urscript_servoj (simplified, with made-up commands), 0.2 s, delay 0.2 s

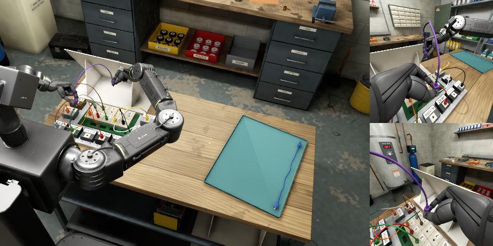R joints 81 34 -79 80 109 -46 21, 595 -14 252, -31 59 -75, 88 47 0, 0, tips 16 30 104, 13 48 105, 5 38 53, -9 36 47, -18 35 43. L joints 97 67 -102 129 86 -30 58, 429 86 255, -22 -63 -74, -94 34 -1, 0, tips 14 -30 104, 13 -49 105, 6 -38 52, -9 -36 47, -18 -35 43. Torso joints 800. Base. Camera -373 -599 1214, 65 17 -74, 30 -95 5
right: servoj([1.4082, 0.5871, -1.3834, 1.3900, 1.8940, -0.8108, 0.3747])
right: rq_move(255)
right: set_thumb([0.016, 0.030, 0.104])
right: set_index([0.013, 0.048, 0.105])
right: set_middle([0.005, 0.038, 0.053])
right: set_ring([-0.009, 0.036, 0.047])
right: set_little([-0.018, 0.035, 0.043])
left: servoj([1.6914, 1.1655, -1.7851, 2.2595, 1.5053, -0.5189, 1.0200])
left: rq_move(254)
left: set_thumb([0.014, -0.030, 0.104])
left: set_index([0.013, -0.049, 0.105])
left: set_middle([0.006, -0.038, 0.052])
left: set_ring([-0.009, -0.036, 0.047])
left: set_little([-0.018, -0.035, 0.043])
set_torso([0.800])
set_base([0.000, 0.000, 0.0000])

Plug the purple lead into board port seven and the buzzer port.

right: servoj([1.3879, 0.5812, -1.3822, 1.3759, 1.8923, -0.8023, 0.3542])
right: set_thumb([0.016, 0.056, 0.093])
right: set_index([0.019, 0.023, 0.092])
right: set_middle([0.005, 0.037, 0.053])
left: servoj([1.6691, 1.1661, -1.7964, 2.2859, 1.4266, -0.5038, 1.0793])
left: set_thumb([0.017, -0.054, 0.093])
left: set_index([0.018, -0.025, 0.094])
set_base([0.000, 0.000, 0.0001])
